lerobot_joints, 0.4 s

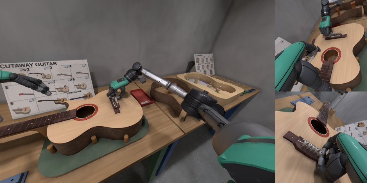R joints 80 40 -62 69 118 -78 -67, 575 -134 969, 0 25 -97, 0 97 25, 0, tips 17 38 105, 18 59 108, 7 43 74, -10 40 66, -21 39 59. L joints 66 51 -28 105 100 -83 -9, 482 154 1102, -6 -27 -96, -53 82 -20, 96, tips 15 12 123, 21 -106 124, 4 -106 125, -13 -107 122, -28 -104 102. Torso joints 231. Base. Camera 145 -42 1303, 74 -41 -54, -45 -89 6
{"right_j1.pos": 79.8, "right_j2.pos": 40.2, "right_j3.pos": -61.9, "right_j4.pos": 69.4, "right_j5.pos": 118.0, "right_j6.pos": -78.0, "right_j7.pos": -66.9, "right_grip.pos": 0, "right_thumb_x.pos": 17.2, "right_thumb_y.pos": 38.3, "right_thumb_z.pos": 105.4, "right_index_x.pos": 18.3, "right_index_y.pos": 59.4, "right_index_z.pos": 107.6, "right_middle_x.pos": 6.6, "right_middle_y.pos": 43.3, "right_middle_z.pos": 73.9, "right_ring_x.pos": -10.0, "right_ring_y.pos": 40.1, "right_ring_z.pos": 65.7, "right_little_x.pos": -21.0, "right_little_y.pos": 38.8, "right_little_z.pos": 59.1, "left_j1.pos": 65.9, "left_j2.pos": 51.4, "left_j3.pos": -28.1, "left_j4.pos": 105.1, "left_j5.pos": 100.1, "left_j6.pos": -83.3, "left_j7.pos": -9.2, "left_grip.pos": 100, "left_thumb_x.pos": 15.0, "left_thumb_y.pos": 12.0, "left_thumb_z.pos": 123.1, "left_index_x.pos": 21.1, "left_index_y.pos": -105.7, "left_index_z.pos": 124.2, "left_middle_x.pos": 4.0, "left_middle_y.pos": -106.2, "left_middle_z.pos": 125.3, "left_ring_x.pos": -12.5, "left_ring_y.pos": -106.9, "left_ring_z.pos": 121.5, "left_little_x.pos": -28.1, "left_little_y.pos": -104.4, "left_little_z.pos": 102.2, "t1.pos": 230.9, "forward.pos": 0.0, "left.pos": 0.0, "turn_left.pos": 0.0}

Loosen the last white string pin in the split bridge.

{"right_j1.pos": 80.7, "right_j2.pos": 40.3, "right_j3.pos": -61.4, "right_j4.pos": 70.0, "right_j5.pos": 117.9, "right_j6.pos": -78.7, "right_j7.pos": -65.6, "right_grip.pos": 0, "right_thumb_x.pos": 19.7, "right_thumb_y.pos": 53.9, "right_thumb_z.pos": 95.7, "right_index_x.pos": 21.7, "right_index_y.pos": 42.8, "right_index_z.pos": 98.8, "right_middle_x.pos": 6.6, "right_middle_y.pos": 43.4, "right_middle_z.pos": 69.1, "right_ring_x.pos": -9.9, "right_ring_y.pos": 40.1, "right_ring_z.pos": 60.9, "right_little_x.pos": -20.2, "right_little_y.pos": 40.3, "right_little_z.pos": 55.3, "left_j1.pos": 65.7, "left_j2.pos": 51.5, "left_j3.pos": -27.9, "left_j4.pos": 105.3, "left_j5.pos": 100.2, "left_j6.pos": -83.2, "left_j7.pos": -9.2, "left_grip.pos": 100, "left_thumb_x.pos": 15.0, "left_thumb_y.pos": 12.0, "left_thumb_z.pos": 123.1, "left_index_x.pos": 21.1, "left_index_y.pos": -105.6, "left_index_z.pos": 124.2, "left_middle_x.pos": 4.0, "left_middle_y.pos": -106.2, "left_middle_z.pos": 125.3, "left_ring_x.pos": -12.6, "left_ring_y.pos": -106.9, "left_ring_z.pos": 121.5, "left_little_x.pos": -28.1, "left_little_y.pos": -104.3, "left_little_z.pos": 102.2, "t1.pos": 231.0, "forward.pos": 0.0, "left.pos": 0.0, "turn_left.pos": 0.0}
